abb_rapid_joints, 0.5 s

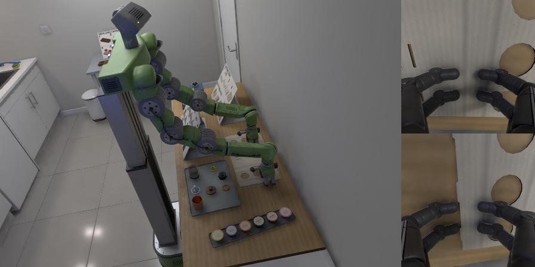R joints 5 16 29 31 161 91 55, 554 -207 -1, 0 14 -99, -1 99 14, 25, tips 18 -20 130, 18 21 131, -18 21 131, -18 -21 130. L joints -13 19 25 31 154 89 77, 554 89 -2, 1 0 -100, -1 100 0, 24, tips 18 20 129, 18 -20 129, -18 -20 129, -18 20 129. Torso joints 827. Base. Camera 257 -1236 1203, -1 79 -61, 98 -11 -15
T_ROB_R: MoveAbsJ [5.4,16.0,29.0,30.6,161.2,91.2,55.2], vmax, fine, tool0;
T_ROB_R: g_MoveTo 25.1;
T_ROB_R: Set_thumb [18.4,-20.3,129.7];
T_ROB_R: Set_index [18.4,20.9,130.5];
T_ROB_R: Set_middle [-18.4,20.9,130.5];
T_ROB_R: Set_ring [-18.4,-20.8,129.7];
T_ROB_L: MoveAbsJ [-12.9,19.2,25.0,31.3,153.6,89.3,77.0], vmax, fine, tool0;
T_ROB_L: g_MoveTo 24.0;
T_ROB_L: Set_thumb [18.5,20.2,128.6];
T_ROB_L: Set_index [18.4,-19.8,128.5];
T_ROB_L: Set_middle [-18.4,-19.9,128.9];
T_ROB_L: Set_ring [-18.4,20.3,128.9];
Set_torso [827.2];
Set_base [0.0,0.0,0.0];

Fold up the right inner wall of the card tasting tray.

T_ROB_R: MoveAbsJ [4.2,16.1,28.6,30.6,161.4,90.9,56.5], vmax, fine, tool0;
T_ROB_R: g_MoveTo 26.5;
T_ROB_R: Set_thumb [18.4,-20.9,131.0];
T_ROB_R: Set_index [18.4,20.7,130.7];
T_ROB_R: Set_middle [-18.4,20.7,130.7];
T_ROB_R: Set_ring [-18.4,-19.9,131.4];
T_ROB_L: MoveAbsJ [-12.8,20.5,22.7,30.1,154.7,87.1,77.7], vmax, fine, tool0;
T_ROB_L: g_MoveTo 30.1;
T_ROB_L: Set_thumb [18.5,22.5,133.0];
T_ROB_L: Set_index [18.4,-23.5,132.9];
T_ROB_L: Set_middle [-18.4,-23.0,132.3];
T_ROB_L: Set_ring [-18.4,22.5,132.3];
Set_torso [825.6];
Set_base [0.2,0.0,0.0];
